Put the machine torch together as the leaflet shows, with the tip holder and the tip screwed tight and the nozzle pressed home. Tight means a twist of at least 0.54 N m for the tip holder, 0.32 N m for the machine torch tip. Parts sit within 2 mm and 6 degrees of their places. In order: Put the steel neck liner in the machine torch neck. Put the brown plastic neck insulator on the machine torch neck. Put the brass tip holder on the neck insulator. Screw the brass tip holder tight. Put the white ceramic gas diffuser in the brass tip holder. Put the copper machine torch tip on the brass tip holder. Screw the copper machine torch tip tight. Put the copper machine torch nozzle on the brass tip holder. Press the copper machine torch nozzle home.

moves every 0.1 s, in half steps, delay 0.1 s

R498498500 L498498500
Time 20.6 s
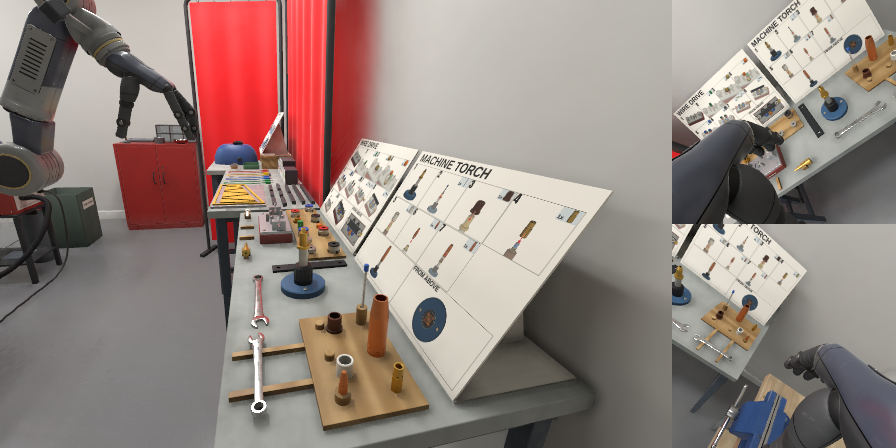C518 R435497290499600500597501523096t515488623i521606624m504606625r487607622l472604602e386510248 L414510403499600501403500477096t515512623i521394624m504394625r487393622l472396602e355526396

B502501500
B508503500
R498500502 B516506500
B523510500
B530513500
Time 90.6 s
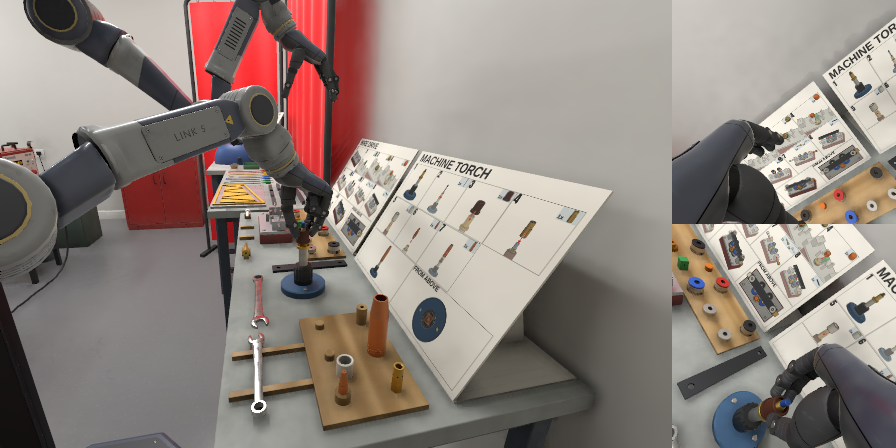C518 R485551392499600500574501567015t516530624i524559625m506560625r490543556l478542551e426523310 L483487452499600501402499478096t515512623i521394624m504394625r487393622l472396602e424504445

R498502498
R496502498
R496502498
R498502498
R498504498
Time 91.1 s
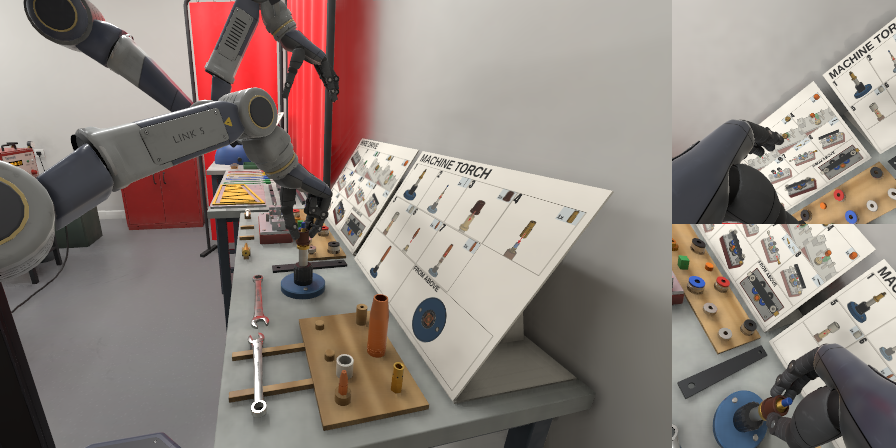C518 R485552392500600500574500567015t516530624i524559625m506560625r490543556l478542551e426523310 L483487452499600501402499478096t515512623i521394624m504394625r487393622l472396602e424504445

hold
R498502498
R498504500
hold
R498502498
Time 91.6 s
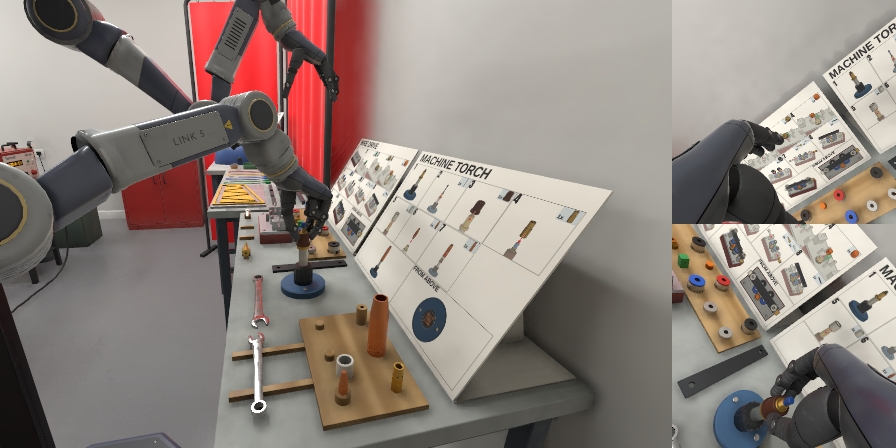C518 R485553392500600500574500567015t516530624i524559625m506560625r490543556l478542551e425524310 L483487452499600501402499478096t515512623i521394624m504394625r487393622l472396602e424504445

R498504498e505498495
hold
R498498498
hold
hold
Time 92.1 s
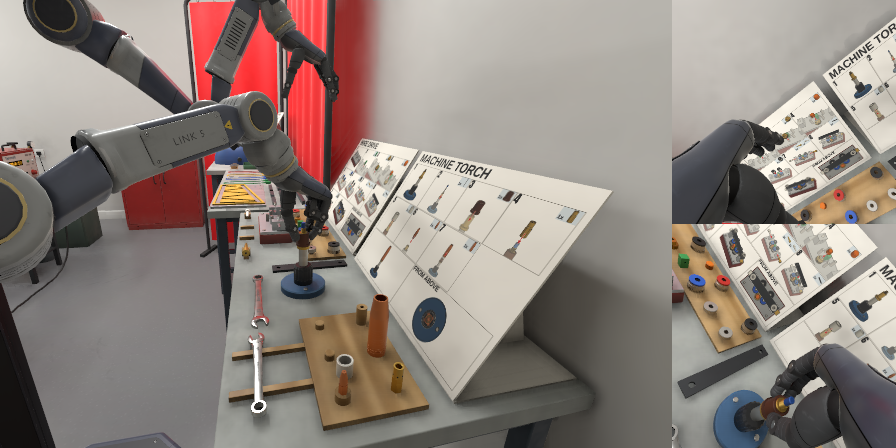C518 R485553392500600500574500567015t516530624i524559625m506560625r490543556l478542551e426523310 L483487452499600501402499478096t515512623i521394624m504394625r487393622l472396602e424504445

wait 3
Rt500508498i499495499m500496499
Rt500502500i500499500m500499500
Rt500499500i500501500m500501500
Rt500498500i500502500m500502500
Rt500497500i500503500m500503500
Rt500495500i500507500m500507500r500499501l500500501
Rt500493500i500511500m500510500r500498504l500499504
Rt500496500r500499503l500499503
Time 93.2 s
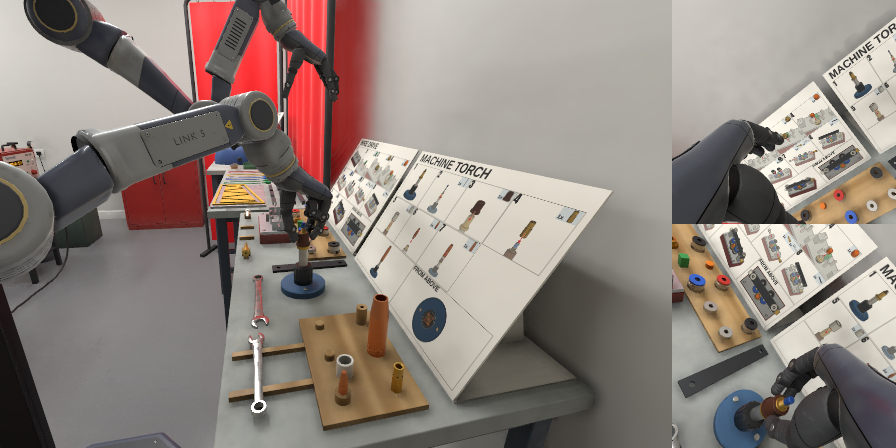C518 R485553392499600500574501567023t516526624i524564626m506564626r490543556l478542551e426523310 L483487452499600501402499478096t515512623i521394624m504394625r487393622l472396602e424504445

Rr500499506l501498505
Rl501500503
Rl500501503
Rr500500502l500500502
Ri499499499r500500502
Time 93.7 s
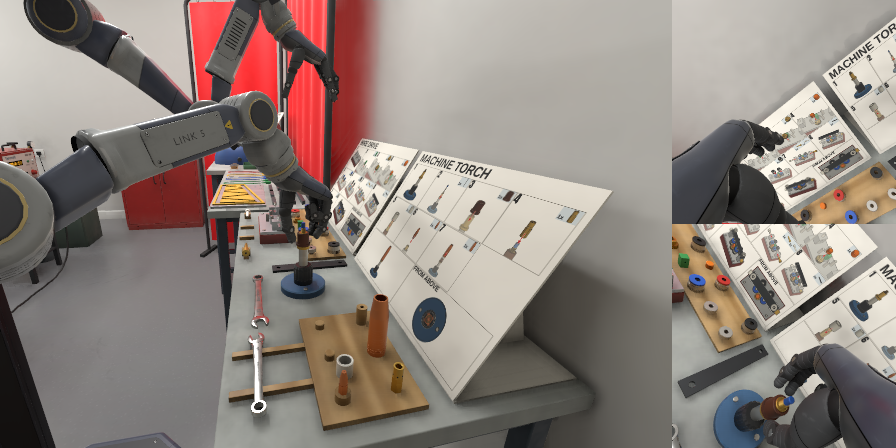C518 R485553392499600500574500567036t515522624i524573626m506572626r490541563l478540557e426523310 L483487452499600501402499478096t515512623i521394624m504394625r487393622l472396602e424504445

Rr500500502
Rl501500501
Rr500499501l501500501
R498496500
R498490500l500499501
R496484500
R498478500
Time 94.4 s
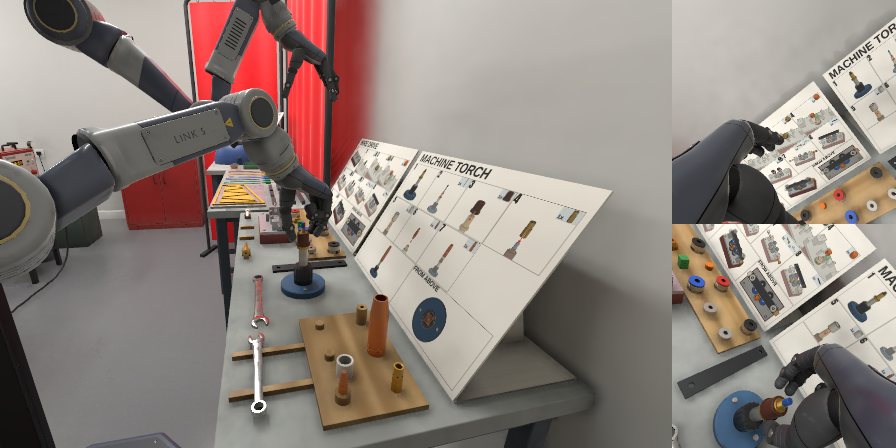C518 R485552392499600500574501567035t515522624i523571625m506572626r490540566l479539560e426523310 L483487452499600501402499478096t515512623i521394624m504394625r487393622l472396602e424504445

R498470500
R498464498
R500460496500502500500
R503456494
R506454485500504500500
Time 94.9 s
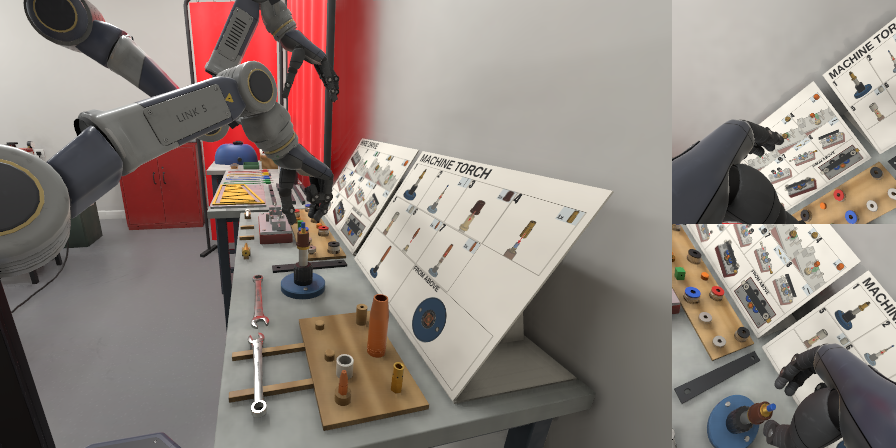C518 R485543392500600500575500566035t515522624i523571625m506572626r490540566l478539560e430521310 L483487452499600501402499478096t515512623i521394624m504394625r487393622l472396602e424504445

R513458470500506500500
R523474455500506500500
R528488444500506500500
R529498440500508500500
R529502438500508500500
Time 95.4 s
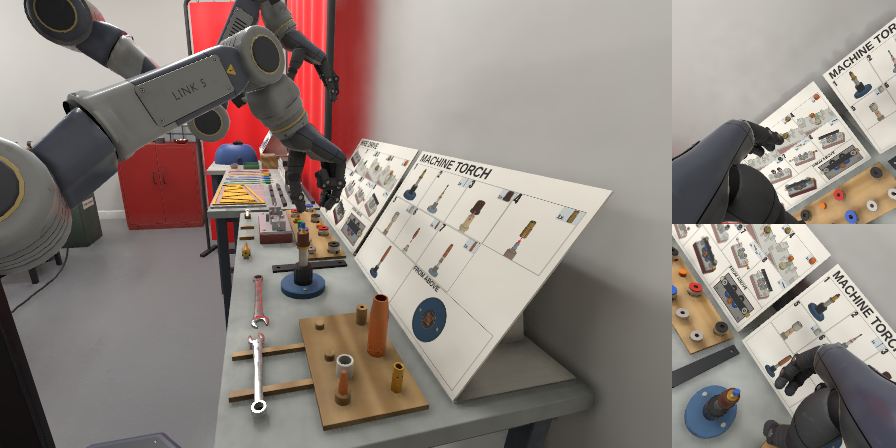C518 R491535381500600500578500562035t515522624i523571625m506572626r490540566l478539560e432519307 L483487452499600501402499478096t515512623i521394624m504394625r487393622l472396602e424504445

R531504436500508500500
R533504436500508500500
R532504434500508500500e493494477
R532504432500508500500e493492475
R532506432500508500500
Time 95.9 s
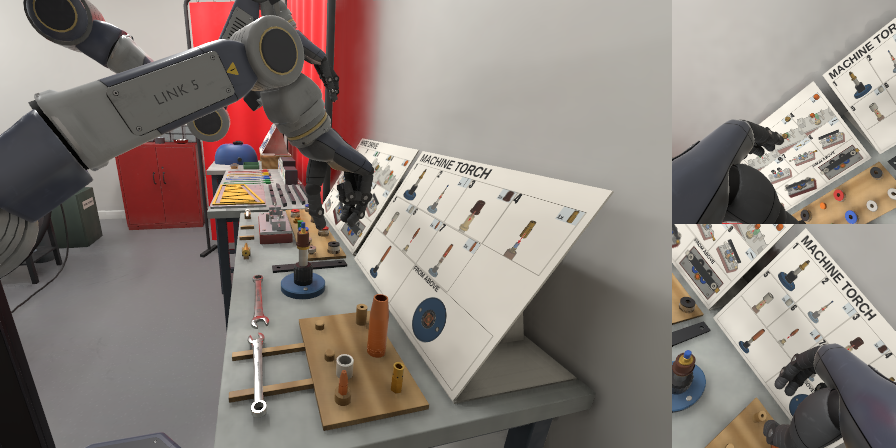C518 R501537363499600500583500556035t515522624i523571625m506572626r490540566l478539560e428519301 L483487452499600501402499478096t515512623i521394624m504394625r487393622l472396602e424504445

R534506431498508500500
R534504431498508500500
R534504433500508498500
R533506436500508498500
R533506436500508500500
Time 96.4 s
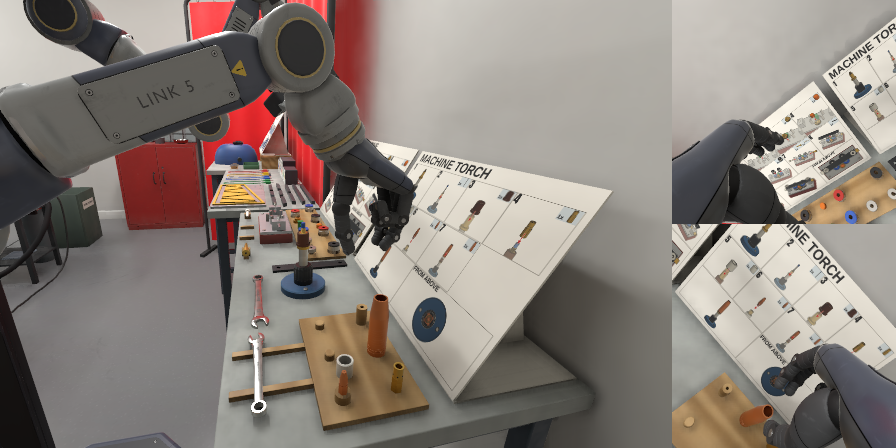C518 R511539345499600500587500549035t515522624i523571625m506572626r490540566l478539560e426518296 L483487452499600501402499478096t515512623i521394624m504394625r487393622l472396602e424504445

R531506436500508500500
R527512440500508500500e504488483
R520526451500506500500
R514538464500506498500t500502500m500498500
R508548479500506498500t500506499i500498500m500496499r500500499l500500499
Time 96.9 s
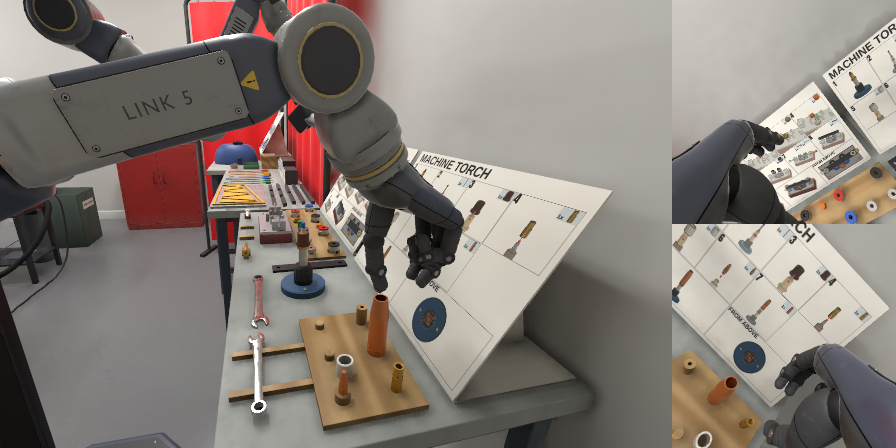C518 R519544329499600500590501543035t515522624i523571625m506572626r490540566l478539560e427516292 L483487452499600501402499478096t515512623i521394624m504394625r487393622l472396602e424504445

R501550490t499500500i500500501m500500499r500501500
R498548498m500501500
R498544502r500500501l501500500
R498538502t500499500
R498534502
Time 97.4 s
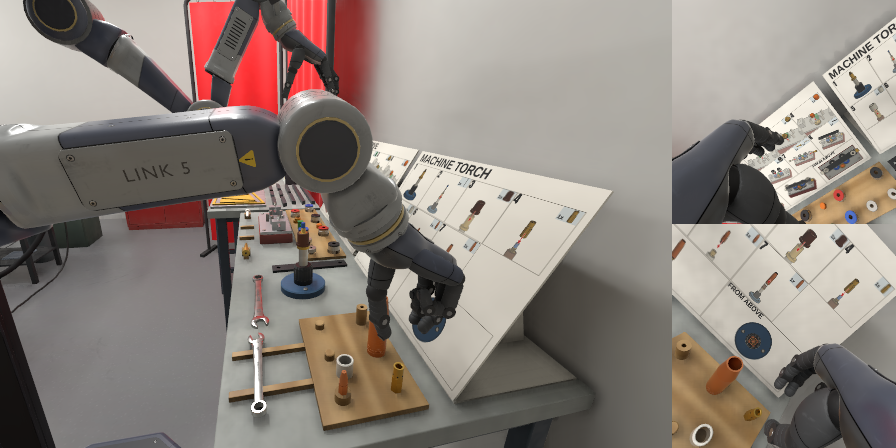C518 R520557327499600500591500542034t515522624i523572626m506571625r490540566l479539559e423519294 L483487452499600501402499478096t515512623i521394624m504394625r487393622l472396602e424504445

R498528502
R496522500
R496512500
R498506500
hold
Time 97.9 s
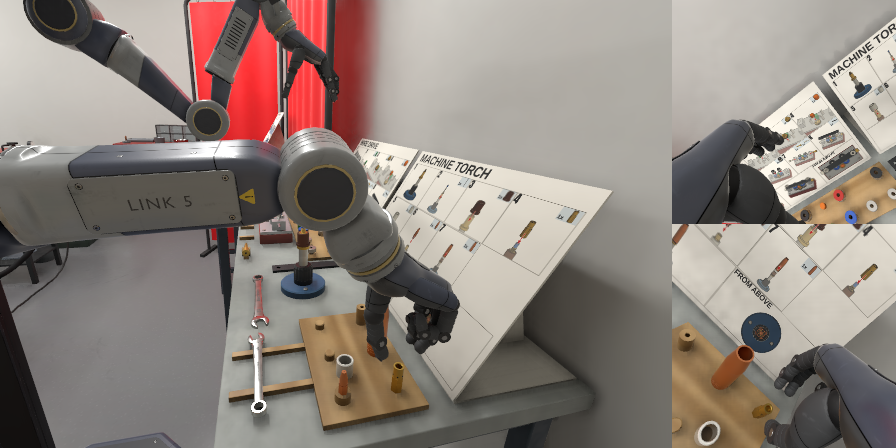C518 R520563327500600500591500542034t515522624i523572626m506571625r490540566l479539559e422521296 L483487452499600501402499478096t515512623i521394624m504394625r487393622l472396602e424504445

hold
R498498500t500501500i500499499m500499500
hold
R496502500i500498500m500499500
R496506500t500503500i500498500m500499500r500500499
R496508498t500500501i501500500r500500499
R498510500t500503500i500499500m500498500
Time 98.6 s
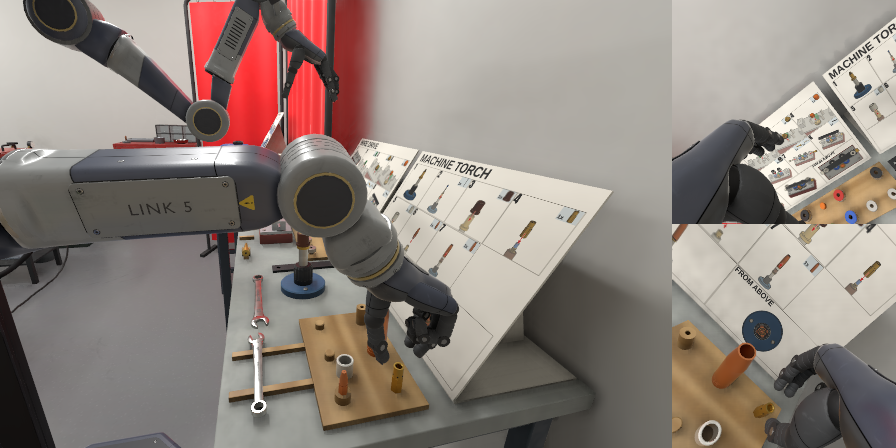C518 R520565327500600500591500542030t515524624i523569625m506570625r490540566l479539559e421521296 L483487452499600501402499478096t515512623i521394624m504394625r487393622l472396602e424504445

R498510500t500501500m500499500r500500501
R496508500t500501500
R496508500
R498510500
R498512500
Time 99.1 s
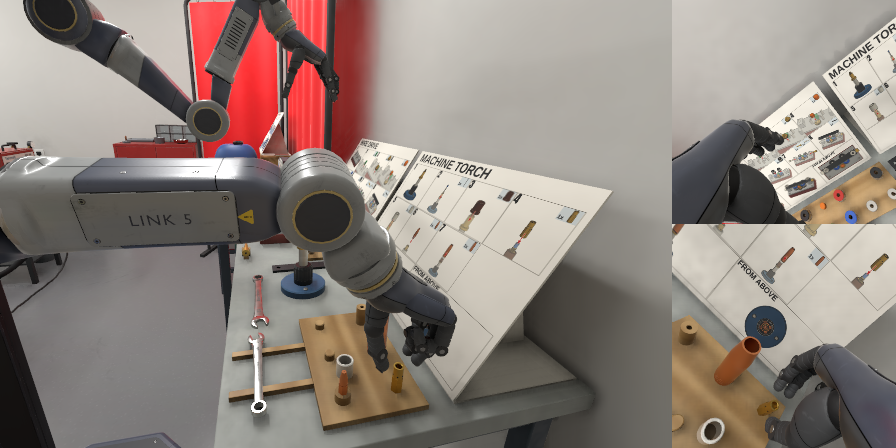C518 R520568327500600500591500541028t515525625i523569625m506569625r490540567l479539559e421521297 L483487452499600501402499478096t515512623i521394624m504394625r487393622l472396602e424504445

R498512500t500501500
R498510500i500499500m500499500e503496496
R496508502
R496506500t500501500i500498500m500498500
R496506500i500499500
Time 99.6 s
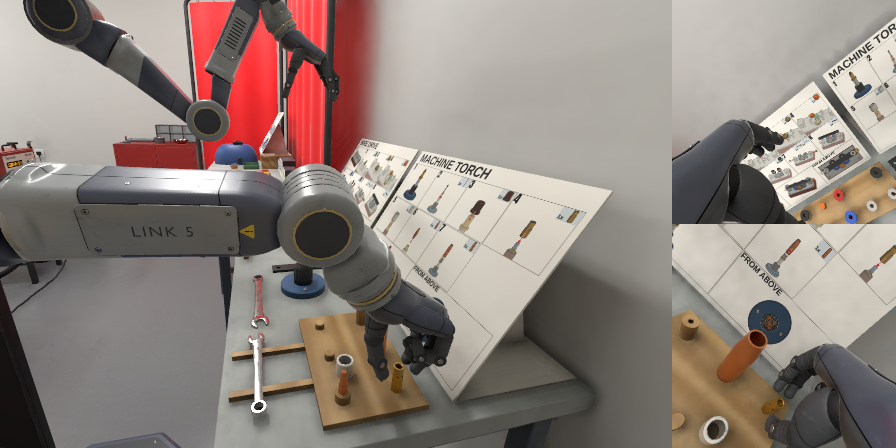C518 R520571327500600500591500542027t515526625i523568625m506568625r490540567l479539559e421521297 L483487452499600501402499478096t515512623i521394624m504394625r487393622l472396602e424504445

R498504500
hold
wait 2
Rt500506500i500495500m500495500
hold
Rt500506500i500495500m500495500
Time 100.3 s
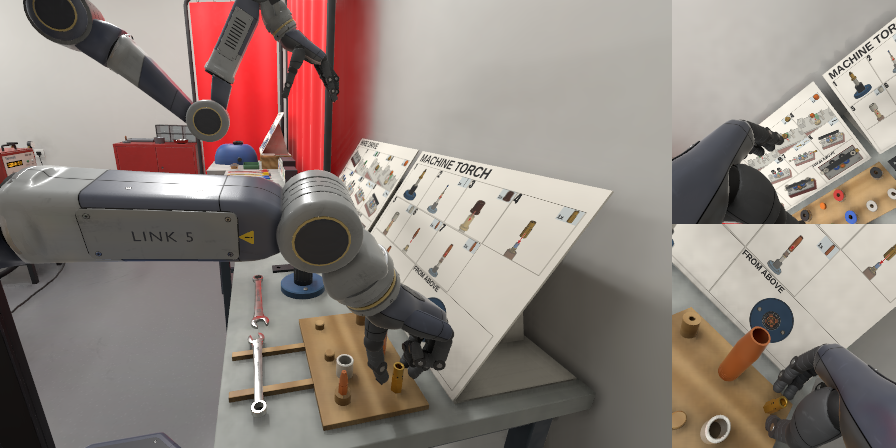C518 R520572327500600500591500542023t515528625i523566625m506566625r490540567l479539559e421521297 L483487452499600501402499478096t515512623i521394624m504394625r487393622l472396602e424504445

Rt500506500i500495500m500495500
Rt500505500i500495500m500495500
Rt500505500i500494500m500495500
Ri500494500m500495500
Rt500504498i500498499m500499499r500500499
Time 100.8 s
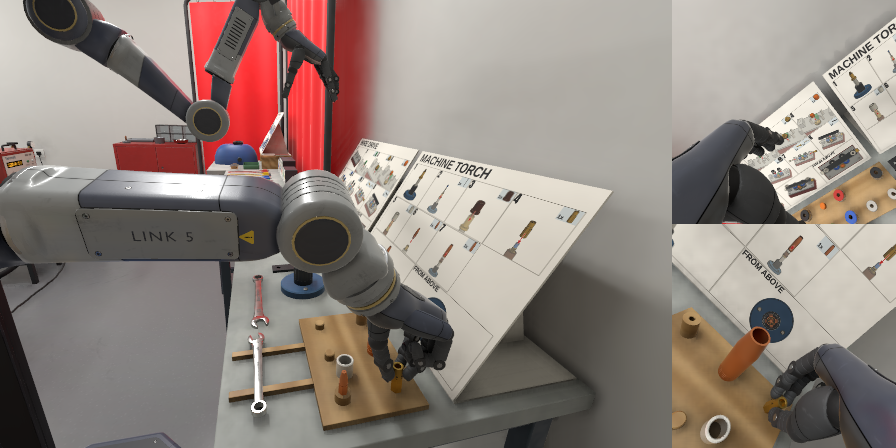C518 R520572327500600500591500542007t515536625i524558626m506558626r490540567l479539559e421521297 L483487452499600501402499478096t515512623i521394624m504394625r487393622l472396602e424504445

Rt500509497i499498498m500497498r500500498l500500499
Rt501514495i499496498m500495497r500500497l500500497
Rt501514495i499494498m500494497r500500497
Rm500493497r500500497l501501497
Rt501512496r500500497
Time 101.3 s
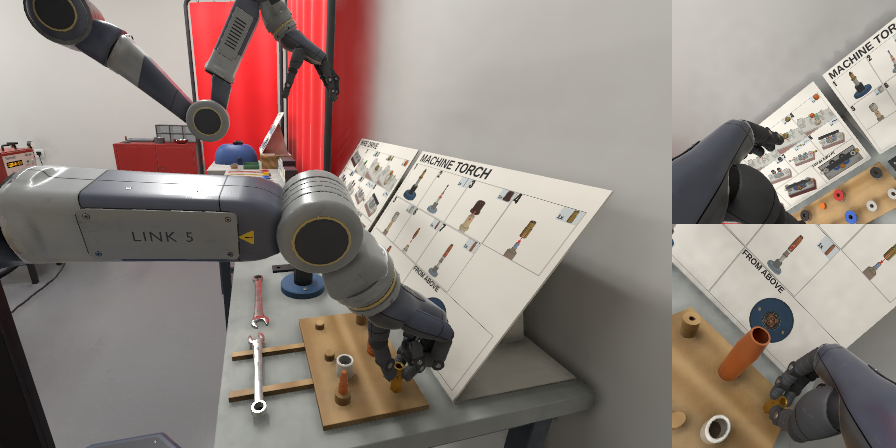C518 R520572327500600500591500542004t515538624i524557625m506557625r490540564l479539557e421521297 L483487452499600501402499478096t515512623i521394624m504394625r487393622l472396602e424504445

Ri498493497r500500497l501501498
Rr500500497l500500498
hold
Ri499494498r500501497l500500498
hold
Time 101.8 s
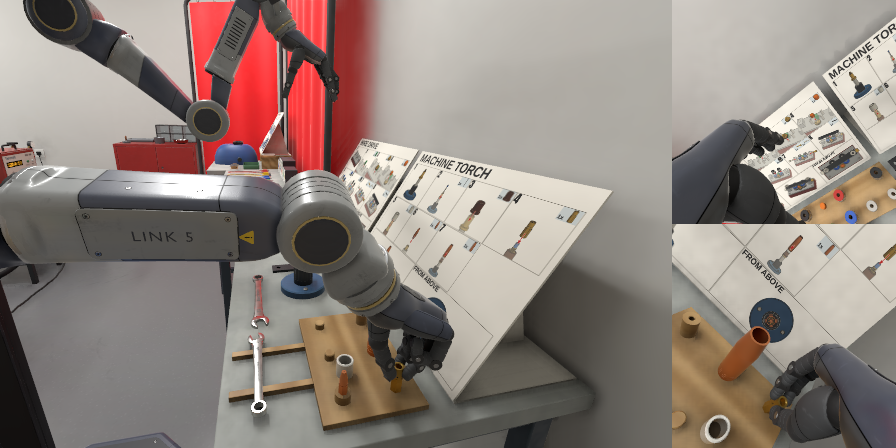C518 R520572327500600500591500542004t515538624i524556625m507557625r490540560l479540554e421521297 L483487452499600501402499478096t515512623i521394624m504394625r487393622l472396602e424504445

hold
Rr499501499l500501499
hold
hold
R496494502t502512496r500501499l500501499
R496490502
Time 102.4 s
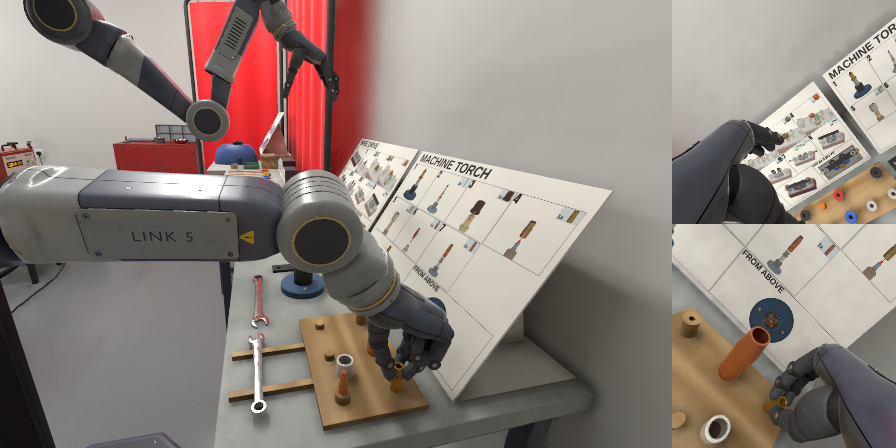C518 R520572327500600500591500542004t515538624i524556625m507557626r490542557l478541551e421521297 L483487452499600501402499478096t515512623i521394624m504394625r487393622l472396602e424504445

R498482500
R498474500
R496468500
R496464500
R498456500
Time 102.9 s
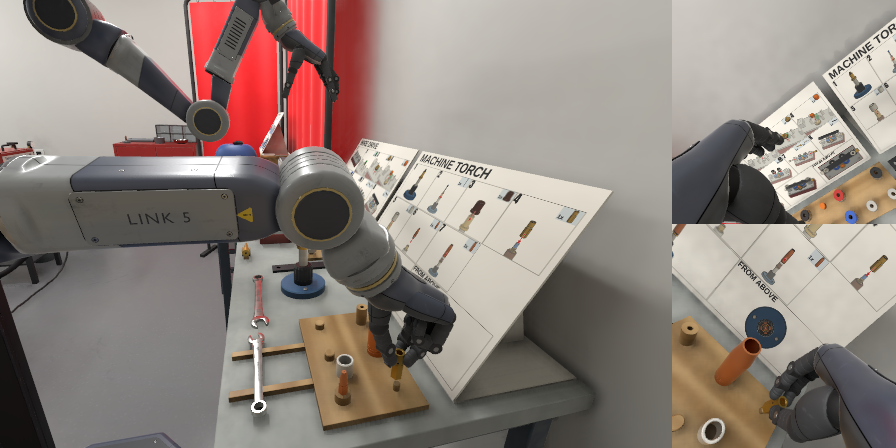C518 R519566327500600500591500542004t516538624i524556625m507557625r490542556l478542551e421521296 L483487452499600501402499478096t515512623i521394624m504394625r487393622l472396602e424504445

R500452500
R500448498
R498444500
R496440502500494500500
R495438505500490500500e524476481
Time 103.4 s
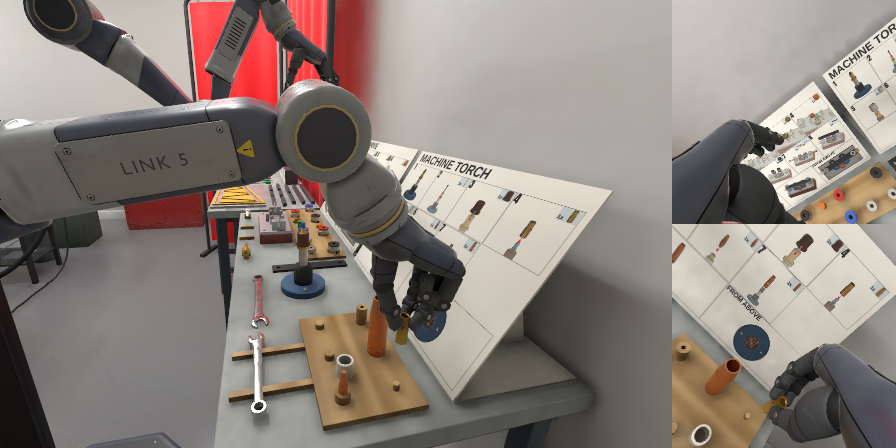C518 R520552327500600500591500542004t516538624i524556625m507557625r490542556l478542551e423519294 L483487452499600501402499478096t515512623i521394624m504394625r487393622l472396602e424504445

R490438515500484500500
R483440526500478500500
R477452541500476500500
R470466552500476502500m499492496r500501500
R463478563500474502500
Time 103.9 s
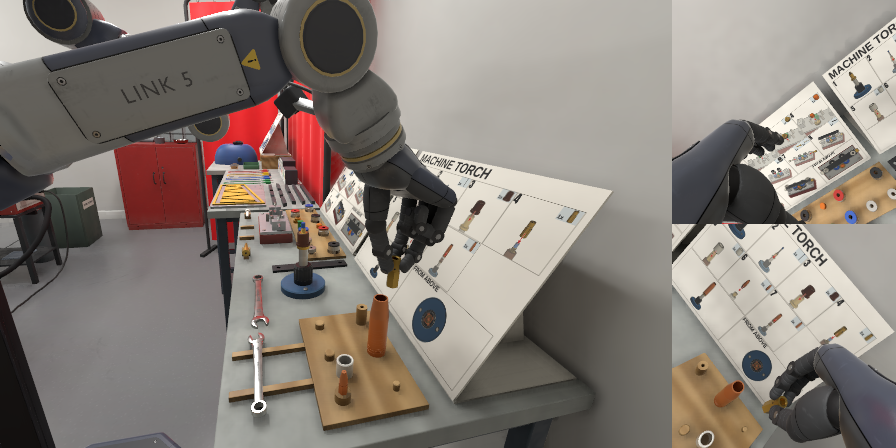C518 R516537334500600500582500558004t516538624i524556625m507557625r490542556l478542551e428514291 L483487452499600501402499478096t515512623i521394624m504394625r487393622l472396602e424504445

R462486569500474500500
R460492569500474500500
R460492569500474500500e511498509
R462492567500476500500e515496508
R464492567500476500500e516496512
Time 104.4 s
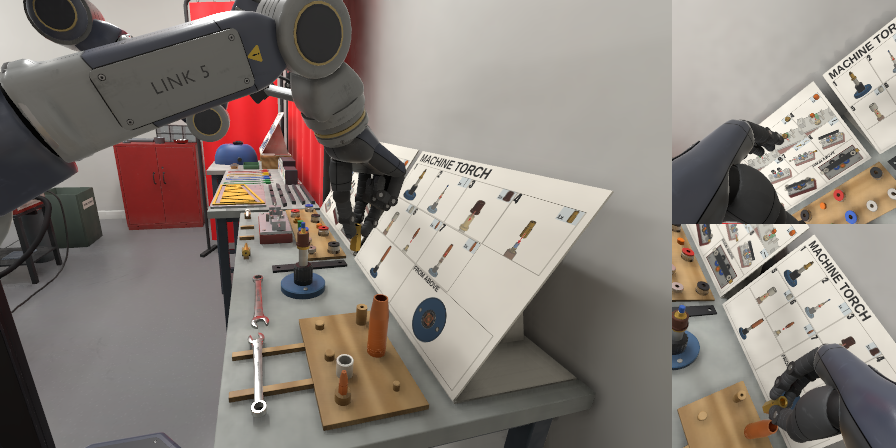C518 R505534352500600499565501576003t516538624i524556625m506557625r490543556l478542551e430514294 L483487452499600501402499478096t515512623i521394624m504394625r487393622l472396602e424504445

R463492565500474500500
R463492565502474500500
R463492563502476500500
R463490561500478502500
R465492559500478502500
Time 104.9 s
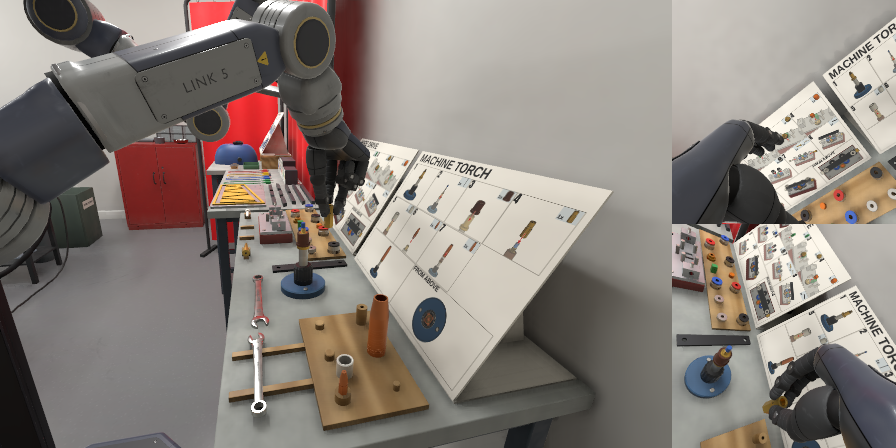C518 R496533370500600500545500589003t516538624i524556625m506556625r490543556l478542551e434514298 L483487452499600501402499478096t515512623i521394624m504394625r487393622l472396602e424504445

R466494556500480500500
R468496554502480500500
R470496550502482500500e520490518
R473500545500484500500
R476504539500488500500
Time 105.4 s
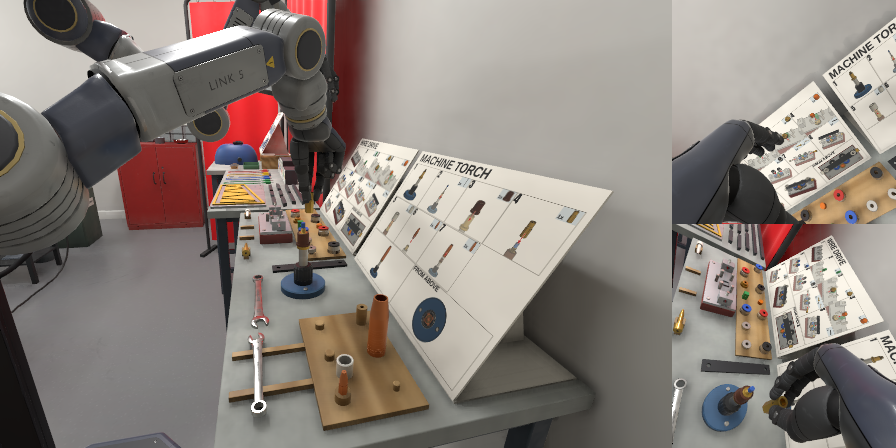C518 R488532384499600500529500596003t516538624i524556625m506556625r490543556l478542551e439512303 L483487452499600501402499478096t515512623i521394624m504394625r487393622l472396602e424504445

R481512530
R486520520
R491522511
R496518502
R500514498
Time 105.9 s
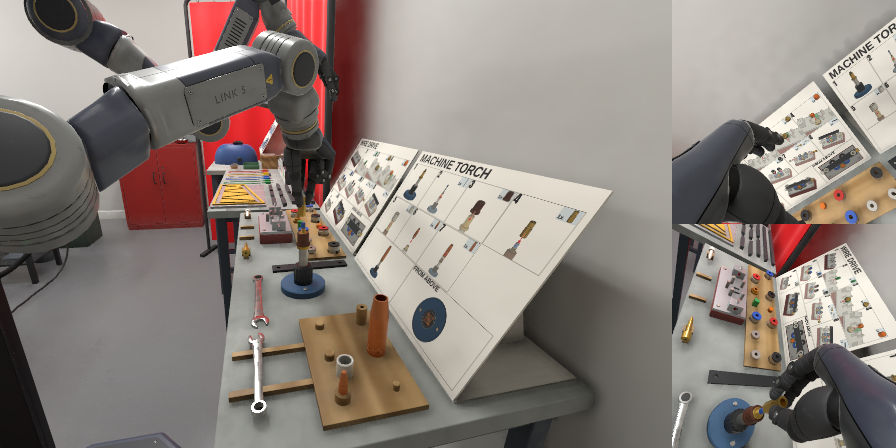C518 R484536391499600500524501597003t516538624i524556625m506556625r490543556l478542551e439513307 L483487452499600501402499478096t515512623i521394624m504394625r487393622l472396602e424504445

R500510498
hold
hold
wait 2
R498500500502500498500
hold
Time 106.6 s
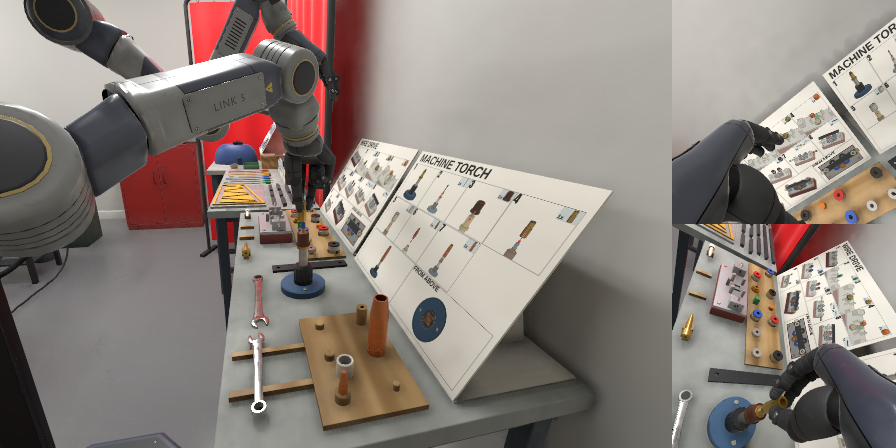C518 R484538391499600500524500597003t516538624i524556625m506556625r490543556l478542551e438514307 L483487452499600501402499478096t515512623i521394624m504394625r487393622l472396602e424504445

R500500500502498498500
R500500500
R500502500
hold
hold
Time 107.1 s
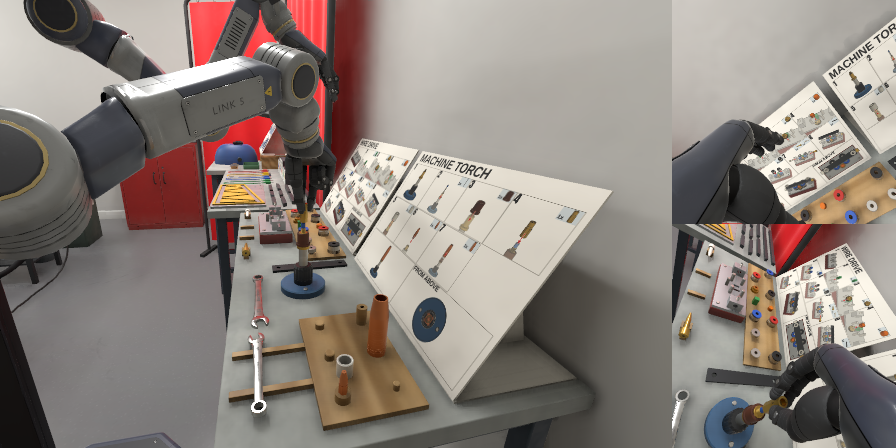C518 R485539391501600501524499597003t516538624i524556625m506556625r490543556l478542551e437514307 L483487452499600501402499478096t515512623i521394624m504394625r487393622l472396602e424504445

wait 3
R498500498
R498502498
R498502500
R498502500
hold
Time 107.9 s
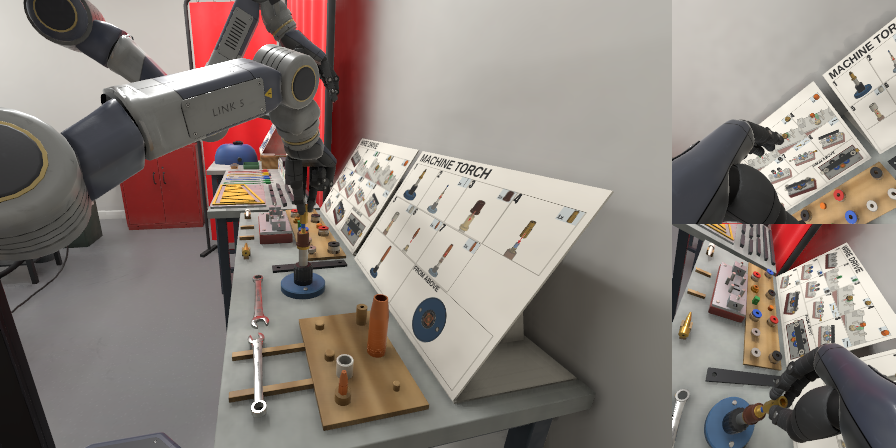C518 R485539391501600501524499597003t516538624i524556625m506556625r490543556l478542551e437515307 L483487452499600501402499478096t515512623i521394624m504394625r487393622l472396602e424504445

hold
R498500498
R498502498
hold
R498502498
hold
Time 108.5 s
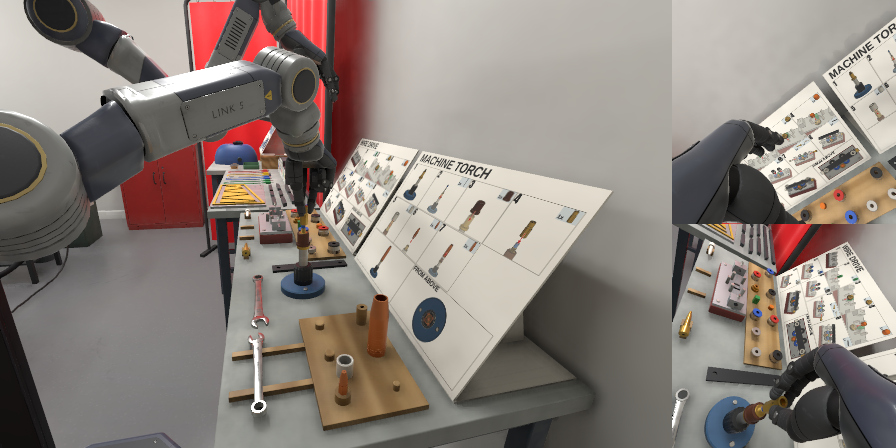C518 R485540391501600501524499597003t516538624i524556625m506556625r490543556l478542551e437515307 L483487452499600501402499478096t515512623i521394624m504394625r487393622l472396602e424504445

hold
R496502500
hold
R498502500
R498502500
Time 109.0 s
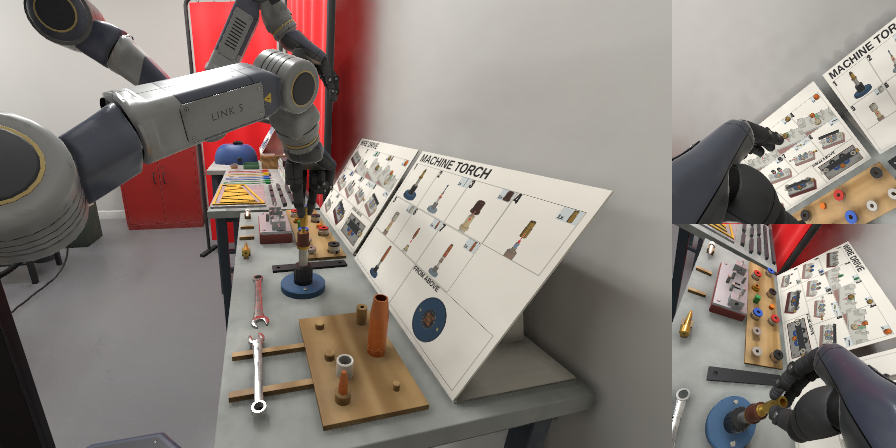C518 R485541391501600501524499597003t516538624i524556625m506556625r490543556l478542551e436515307 L483487452499600501402499478096t515512623i521394624m504394625r487393622l472396602e424504445

R498502500
R498502500
hold
R496502500
hold
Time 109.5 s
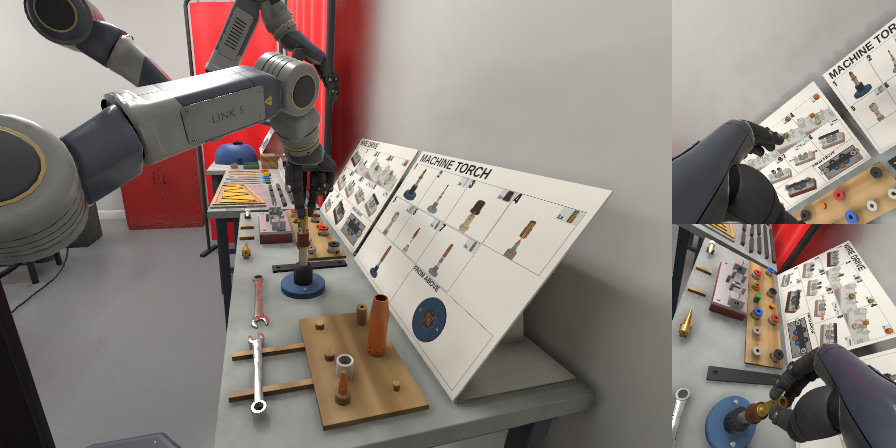C518 R485541391501600501524499597003t516538624i524556625m506556625r490543556l478542551e436515307 L483487452499600501402499478096t515512623i521394624m504394625r487393622l472396602e424504445

R498502500
R498502500t500513495i498494498m500495497
R498502500
R498498500
R498498500
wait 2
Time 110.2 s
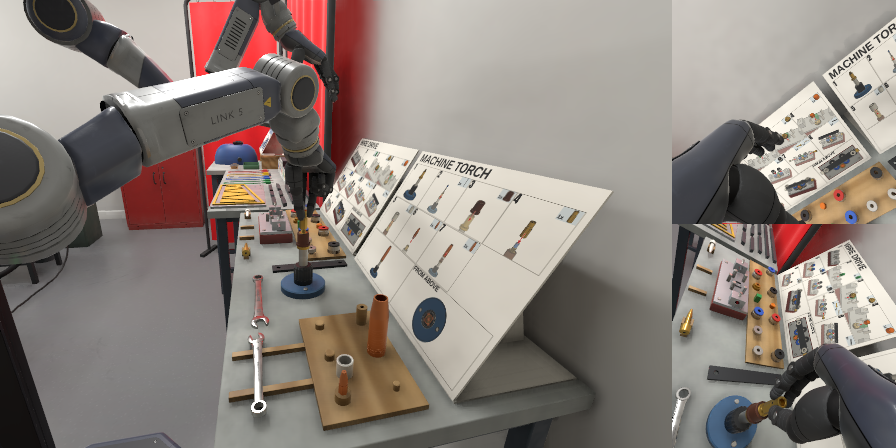C518 R485542391501600501524499597004t516537624i524556625m506556624r490543556l478542551e436516307 L483487452499600501402499478096t515512623i521394624m504394625r487393622l472396602e424504445

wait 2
R498500500500506498500
R498500500500518498500
R498502500500524500500
R498502500500526500500
R498502500500526500500
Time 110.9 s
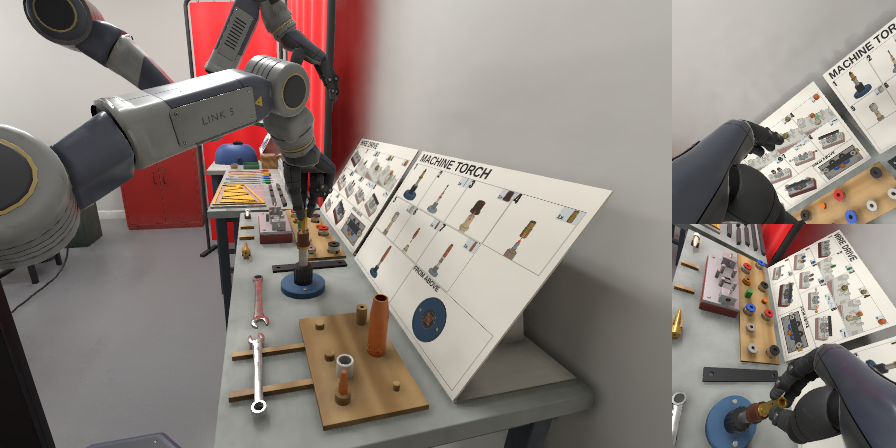C518 R485542391501600501534499594004t516537624i524556625m507556624r490543556l478542551e434517307 L482487452499600501402500478096t515512623i521394624m504394625r487393622l472396602e424504445

R500502500500526500500
R500502500500526500500
R498500500500528500500
R498502500500528500500t501513496m499495499
R500502500498526500500
